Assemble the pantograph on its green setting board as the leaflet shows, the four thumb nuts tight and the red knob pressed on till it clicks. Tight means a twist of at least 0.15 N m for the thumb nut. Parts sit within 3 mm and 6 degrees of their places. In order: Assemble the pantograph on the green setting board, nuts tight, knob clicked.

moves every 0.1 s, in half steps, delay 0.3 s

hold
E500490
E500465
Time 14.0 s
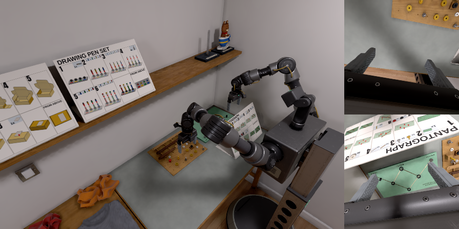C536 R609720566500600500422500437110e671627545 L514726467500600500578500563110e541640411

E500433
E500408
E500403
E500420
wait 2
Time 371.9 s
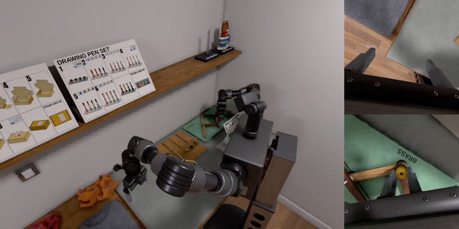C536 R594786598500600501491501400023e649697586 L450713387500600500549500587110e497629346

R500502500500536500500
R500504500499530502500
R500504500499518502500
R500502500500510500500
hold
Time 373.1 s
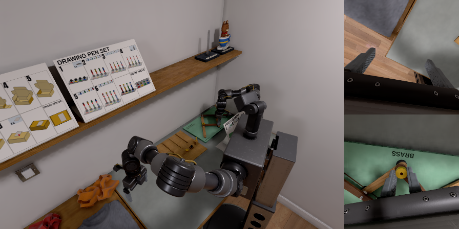C536 R594786598500600500457500410023e648697586 L450713387500600500549500587110e497629346

R501498498500480500500
R501498498500458500500
R501500498500430500500
R500500500500408500500
R500500500500396500500
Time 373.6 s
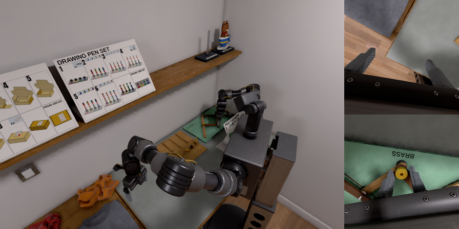C536 R594787598500600500465500406033e649697586 L450713387500600500549500587110e497629346

R500500500500394500500
R501500498500394500500
R500500500500394500500
R500500500500392500500
R500500500500394500500
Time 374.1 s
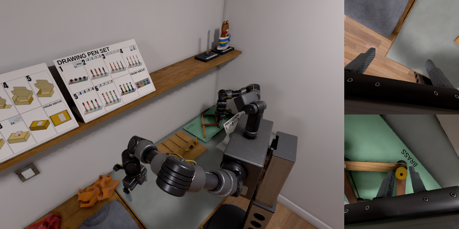C536 R594787598500600500541500409033e649698586 L450713387500600500549500587110e497629346

R500500500500394500500
R500498500500394500500
R500498500500394500500e499494502
R500500500500394500500
R500500500500394500500
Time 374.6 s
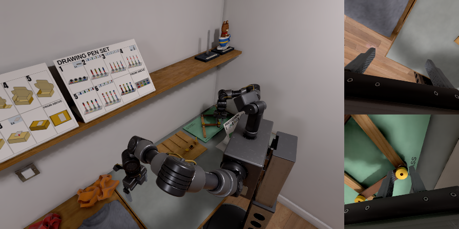C536 R594787598500600500597500475033e649698586 L450713387500600500549500587110e497629346

R503502499500394500500
R500500500500394500500
R500500500500396500500
R500498500500412500500
R500498500500436500500
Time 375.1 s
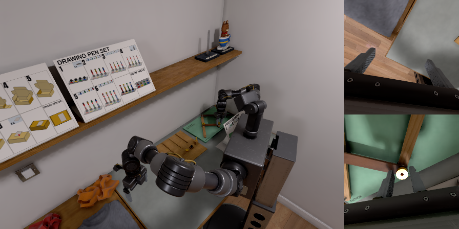C536 R594787598500600500580500560033e649697586 L450713387500600500549500587110e497629346

R500500500499464502500
hold
R502500501500498500500
R500500500500500500497
R500500500500500500497
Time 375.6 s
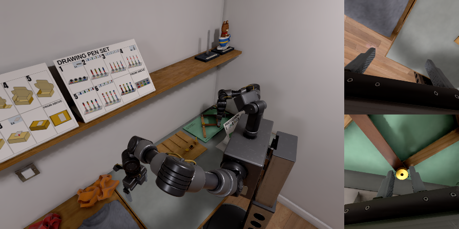C536 R594787598500600500535500594033e649697586 L450713387500600500549500587110e497629346

R500500500500500500497
R500500500500502500497
hold
R500500500500500500497
hold
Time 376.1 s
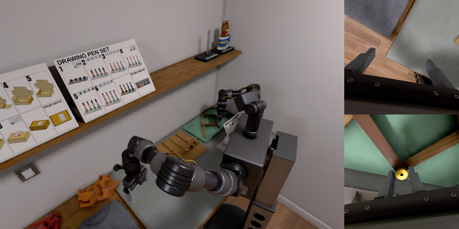C536 R594787598500600500534500594027e649697586 L450713387500600500549500587110e497629346

R500498500500500500497
hold
R501498498500500500497
R501498498500500500497
R500500500500500500497
R500500500500500500497
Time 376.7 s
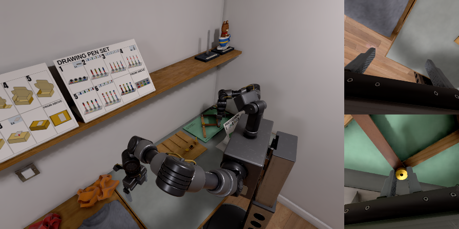C536 R594787598500600500535500594023e649697586 L450713387500600500549500587110e497629346

R500500500500500500497
R500500500500500500497
R500500500500500500497
R500498500500510500497
R500498500500526500497
R500498500500550500497
R500498500502574501497
R500500500502590501497
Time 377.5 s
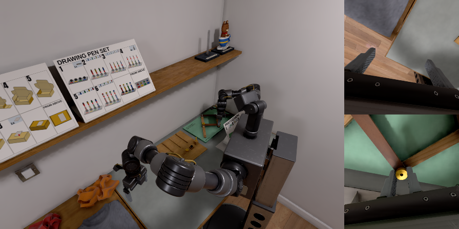C536 R594787598500600500538500592023e649697586 L450713387500600500549500587110e497629346

R500500500500594500497
R500500500500596500497
R500500500500596500497
R500500500500596500497
R500500500500596500497
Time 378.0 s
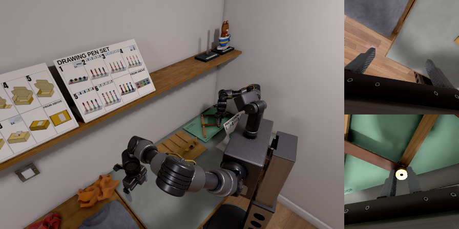C536 R594787598500600500587500549023e649698586 L450713387500600500549500587110e497629346

R500500500500596500497
R501500498500596500497
R501500498500596500497
R501500498498594499497
R501500498498596499497
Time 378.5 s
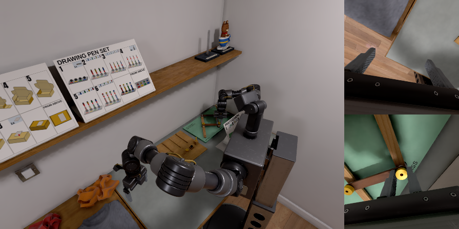C536 R594787598500600501596500471023e649698586 L450713387500600500549500587110e497629346

R499500497500596500497
R498500499500596500500
R498500499500594500497e498494504
R500500500498594499497
R500500500500596500497
